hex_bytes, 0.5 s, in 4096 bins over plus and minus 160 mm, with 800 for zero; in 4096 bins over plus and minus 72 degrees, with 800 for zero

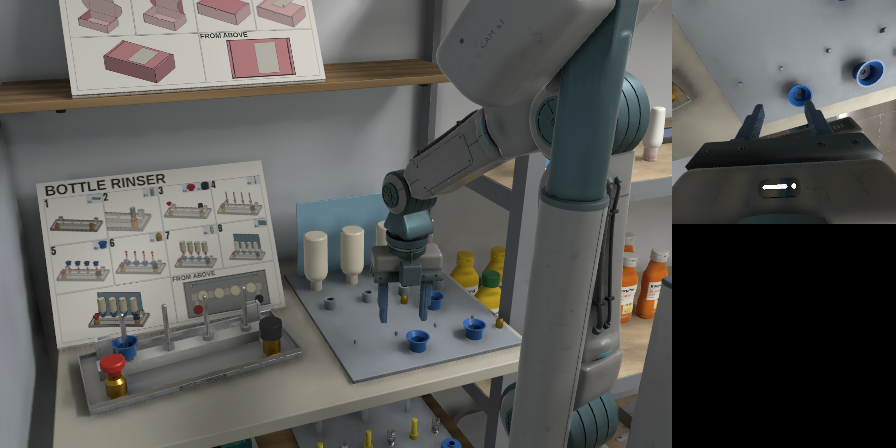R 114 552 944, 0 100 2, 99 0 10, 58. Base. Camera 633, 0 38 93, 100 0 0

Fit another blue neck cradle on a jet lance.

81791D87F8077E180678F800800800
